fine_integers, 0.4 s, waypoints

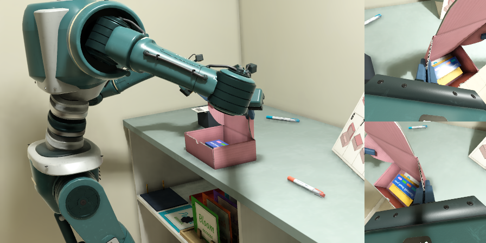R 504 -101 956, 54 50 -68, 66 -75 -2, 2. L 518 150 956, 54 -49 -68, -66 -75 2, 2. Base. Camera -320 -1356 1338, 42 87 -25, 89 -45 -8
50368,-10063,95595,-24641,-9209,-10683,206,51797,15039,95600,24704,-9225,10663,205,0,0,0

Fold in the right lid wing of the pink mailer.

50458,-9437,95395,-26069,-6816,-11626,0,51170,14234,95600,26232,-6532,11683,0,6,-18,4
